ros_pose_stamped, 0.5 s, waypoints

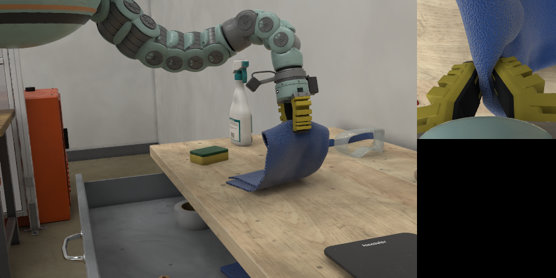R 333 -434 1045, -21 -22 -95, 65 70 -30, 5. Camera -608 -718 1233, 86 46 -21, 46 -89 -3
pose: {position: {x: 0.3329, y: -0.4343, z: 1.0445}, orientation: {x: -0.362, y: -0.920, z: 0.141, w: 0.058}}
gripper: {position: 0.0051}

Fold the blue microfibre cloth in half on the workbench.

pose: {position: {x: 0.2678, y: -0.4614, z: 0.9972}, orientation: {x: -0.415, y: -0.896, z: 0.143, w: 0.065}}
gripper: {position: 0.0050}
